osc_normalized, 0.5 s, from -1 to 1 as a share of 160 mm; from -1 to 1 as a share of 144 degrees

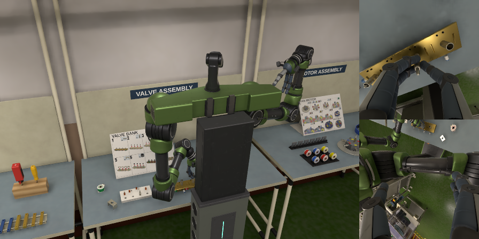R 163 -449 1515, -18 50 -85, 36 -77 -53, 126, tips 0 -75 146, 12 74 147, -12 74 147. L 323 -38 898, 3 -2 -100, -53 -84 0, 0, tips 0 9 145, 12 -6 146, -12 -7 147. Base. Camera -1059 483 2111, 84 -26 -48, -30 -95 0

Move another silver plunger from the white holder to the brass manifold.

[0.000, 0.000, 0.000, 0.000, 0.000, 0.000, -1.00, 0.000, 0.000, 0.000, 0.000, 0.000, 0.000, 0.000, 0.000, 0.000, 0.000, 0.000, 0.000, 0.001, 0.001, 0.000, 0.87, 0.000, 0.035, 0.004, 0.000, -0.046, 0.001, 0.000, -0.043, 0.002, 0.000, 0.000, 0.000]
